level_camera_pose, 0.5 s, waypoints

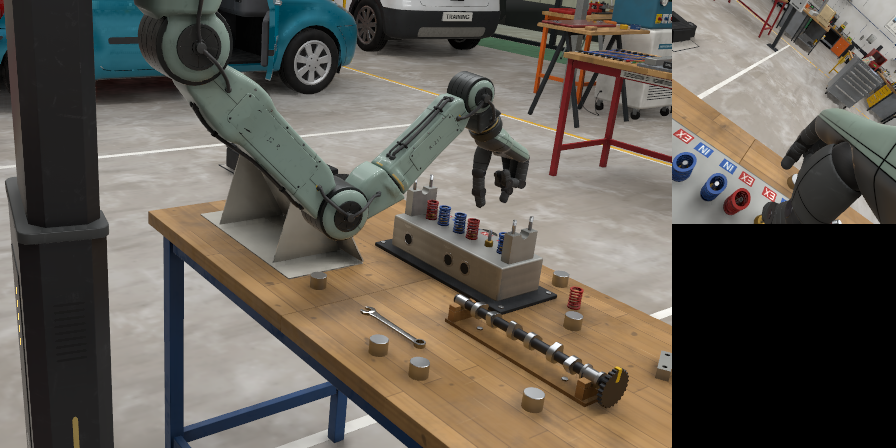R 362 507 1580, 0 100 0, 82 0 57, 29, tips 19 23 148, 20 90 150, 8 52 89, -13 48 80. Base. Camera 1549, 2 35 94, 100 -7 0
R591627645500600500582500557029t500500500i500500500m500500500r500500500 B500500500

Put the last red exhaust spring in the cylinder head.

R620624633501600500583499556029r500500499
